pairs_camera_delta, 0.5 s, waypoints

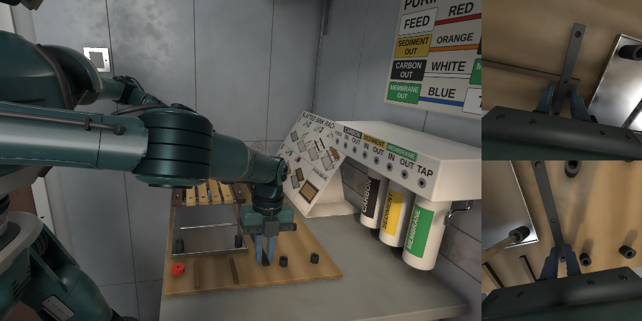R 54 218 664, -3 95 32, 98 -4 19, 15. L -153 102 1002, -2 96 27, 18 27 -95, 30. Base. Camera 432, 3 -95 -31

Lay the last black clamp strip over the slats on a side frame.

R: grip=-15 | L: position x=+0 y=-6 z=-2 rotation rx=+0.0 ry=+0.0 rz=-0.1 grip=-30 | base forward=+0 left=+0 turn_left=+0.0
